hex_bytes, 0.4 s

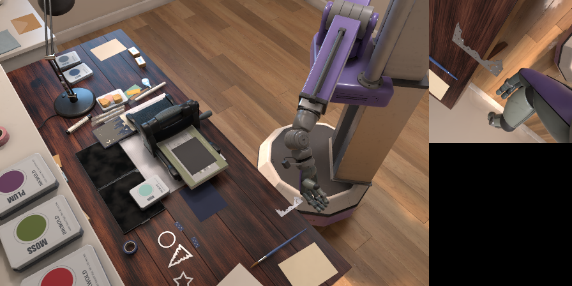R 347 1082 596, 53 11 -84, -13 99 4, 38, tips 15 18 122, 21 71 123, 4 71 123, -12 71 120, -28 73 108. Camera 1084, -1 78 62, 100 1 0

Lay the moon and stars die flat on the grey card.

9F78665C48FB8F88FAAF87FC8167F98007F37FA7F47F67F9800800800800800800
